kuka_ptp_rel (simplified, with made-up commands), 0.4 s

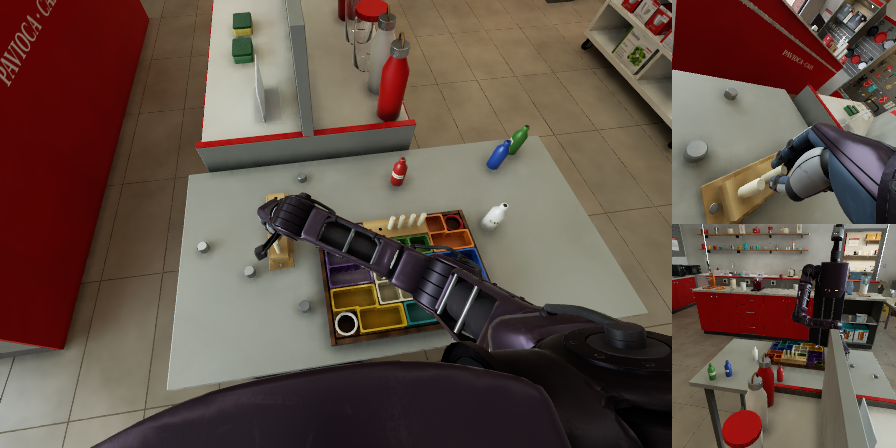R joints 29 11 -59 92 12 -65 31, 457 76 77, 0 0 -100, 86 51 0, 6, tips 12 28 105, 20 47 106, 5 47 105, -8 34 55, -18 33 50. Torso joints 847. Base. Camera 116 -11 700, 48 -7 -88, -15 -99 0

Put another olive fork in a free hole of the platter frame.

PTP_REL {A1 2.37, A2 6.62, A3 3.97, A4 14.05, A5 6.38, A6 -9.97, A7 -0.66}
GRIP(0.0)
SET_thumb({thumb_x 1.1, thumb_y 5.0, thumb_z -2.0})
SET_index({index_x -1.0, index_y -3.0, index_z -1.8})
SET_middle({middle_x 0.0, middle_y -2.9, middle_z -1.6})
SET_ring({ring_x 0.0, ring_y -0.1, ring_z -3.0})
SET_little({little_x 0.5, little_y 0.4, little_z -2.9})
